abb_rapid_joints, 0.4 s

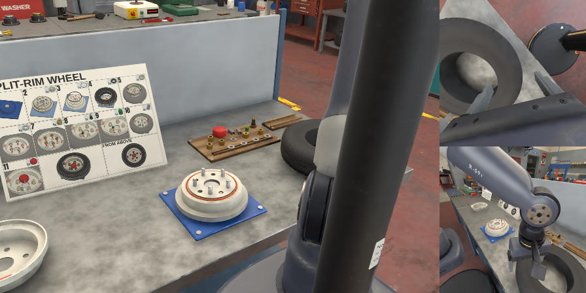R joints 53 33 90 0 57 64, 322 -350 117, 0 1 -100, -88 47 0, 92. Torso joints 530. Base. Camera -207 404 573, 73 -49 -48, -55 -83 2
MoveAbsJ [53.4,32.7,90.1,0.5,57.4,64.4], vmax, fine, tool0;
g_MoveTo 91.6;
Set_torso [530.0];
Set_base [0.0,0.0,0.0];

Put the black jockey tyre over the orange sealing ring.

MoveAbsJ [55.3,35.3,87.6,0.3,57.1,62.5], vmax, fine, tool0;
